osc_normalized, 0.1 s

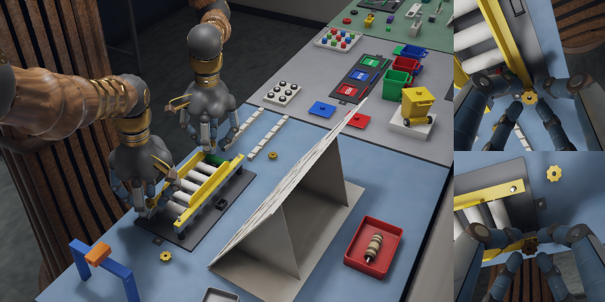R 351 -144 82, 0 0 -100, -85 -53 0, 37, tips 0 -29 179, 28 0 179, 0 28 179, -28 0 179. L 350 111 83, 0 0 -100, -91 -42 0, 36, tips 0 28 179, 27 0 179, 0 -28 179, -28 0 178. Base. Camera 917 -655 827, -43 64 -63, 84 54 -3

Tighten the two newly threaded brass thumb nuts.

[0.000, 0.002, 0.002, -0.005, 0.002, 0.306, 0.62, 0.000, 0.000, 0.000, 0.000, 0.000, 0.000, 0.000, 0.000, 0.000, 0.000, 0.000, 0.000, 0.002, -0.001, -0.003, -0.008, -0.006, 0.305, 0.62, 0.000, 0.000, 0.000, 0.000, 0.000, 0.000, 0.000, 0.000, 0.000, 0.000, 0.000, 0.000, 0.000, 0.000, 0.000]
